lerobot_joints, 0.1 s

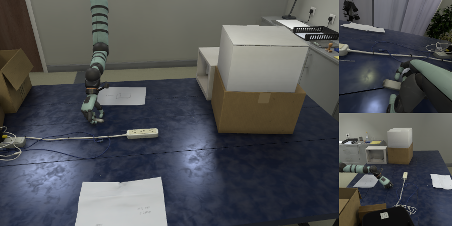R joints 9 29 66 6 -56 32, 669 -94 232, 19 28 -94, 77 -64 -4, 23, tips 16 21 108, 23 73 110, 5 43 74, -11 40 66, -27 38 59. Torso joints 216. Base. Camera 1839 -49 1019, -81 23 -55, 26 97 2
{"j1.pos": 8.8, "j2.pos": 29.1, "j3.pos": 65.9, "j4.pos": 6.2, "j5.pos": -55.6, "j6.pos": 31.5, "grip.pos": 24, "thumb_x.pos": 15.8, "thumb_y.pos": 20.5, "thumb_z.pos": 108.3, "index_x.pos": 23.3, "index_y.pos": 73.0, "index_z.pos": 109.6, "middle_x.pos": 5.0, "middle_y.pos": 43.4, "middle_z.pos": 74.3, "ring_x.pos": -11.3, "ring_y.pos": 40.0, "ring_z.pos": 66.5, "little_x.pos": -27.2, "little_y.pos": 38.2, "little_z.pos": 59.2, "t1.pos": 215.9, "forward.pos": 0.0, "left.pos": 0.0, "turn_left.pos": 0.0}

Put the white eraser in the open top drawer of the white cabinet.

{"j1.pos": 8.8, "j2.pos": 29.1, "j3.pos": 65.7, "j4.pos": 6.2, "j5.pos": -55.3, "j6.pos": 31.5, "grip.pos": 22, "thumb_x.pos": 15.8, "thumb_y.pos": 21.2, "thumb_z.pos": 108.2, "index_x.pos": 23.3, "index_y.pos": 72.4, "index_z.pos": 109.5, "middle_x.pos": 5.0, "middle_y.pos": 44.1, "middle_z.pos": 74.2, "ring_x.pos": -11.3, "ring_y.pos": 40.0, "ring_z.pos": 66.5, "little_x.pos": -27.1, "little_y.pos": 37.1, "little_z.pos": 59.3, "t1.pos": 215.9, "forward.pos": 0.1, "left.pos": 0.0, "turn_left.pos": 0.0}
